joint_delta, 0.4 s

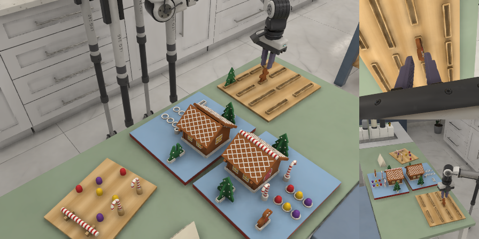R joints -74 100 85 106 79 92 61, 694 168 99, 0 0 -100, -100 5 0, 20. Torso joints 555. Base. Camera 1254 -779 781, -55 48 -68, 66 75 0

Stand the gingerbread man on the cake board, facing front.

R499483527508525483498500 B500500500
